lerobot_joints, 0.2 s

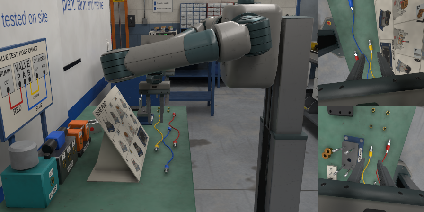R joints 65 87 -86 128 -106 72 132, 395 -474 134, 5 0 -100, -100 -2 -5, 41. L joints 79 8 -99 118 76 -86 20, 402 -57 138, 0 1 -100, 100 -1 0, 40. Torso joints 800. Base. Camera 307 1303 607, 6 -96 -29, -100 -5 -2
{"right_j1.pos": 65.1, "right_j2.pos": 87.2, "right_j3.pos": -86.2, "right_j4.pos": 127.6, "right_j5.pos": -106.3, "right_j6.pos": 71.9, "right_j7.pos": 131.8, "right_grip.pos": 32, "left_j1.pos": 79.4, "left_j2.pos": 8.1, "left_j3.pos": -99.0, "left_j4.pos": 117.8, "left_j5.pos": 76.0, "left_j6.pos": -86.0, "left_j7.pos": 20.4, "left_grip.pos": 31, "t1.pos": 799.6, "forward.pos": 0.0, "left.pos": 0.0, "turn_left.pos": 0.0}

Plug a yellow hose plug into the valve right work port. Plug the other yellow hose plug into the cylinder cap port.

{"right_j1.pos": 61.4, "right_j2.pos": 85.7, "right_j3.pos": -88.5, "right_j4.pos": 126.2, "right_j5.pos": -112.0, "right_j6.pos": 66.7, "right_j7.pos": 133.4, "right_grip.pos": 32, "left_j1.pos": 76.1, "left_j2.pos": 8.3, "left_j3.pos": -102.0, "left_j4.pos": 116.1, "left_j5.pos": 71.0, "left_j6.pos": -83.8, "left_j7.pos": 19.1, "left_grip.pos": 31, "t1.pos": 799.6, "forward.pos": 0.0, "left.pos": -0.1, "turn_left.pos": 0.0}
